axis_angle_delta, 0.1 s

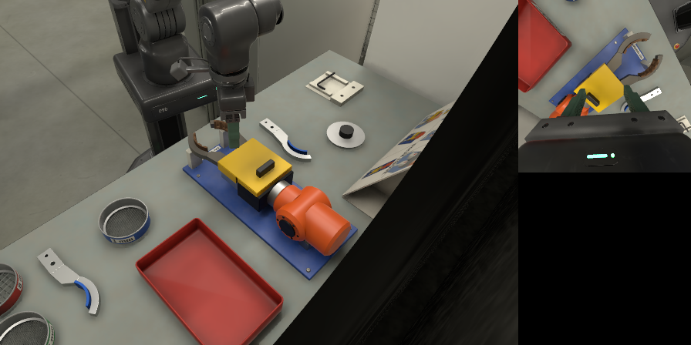R 548 -29 199, 0 0 -100, -93 37 0, 70. Base. Camera 1059 -277 723, -55 34 -76, 51 86 2

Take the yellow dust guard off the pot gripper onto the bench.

position: 1.4 1.0 -0.6; rotation: -0.01 0.01 1.00 8.2; gripper: 6.5
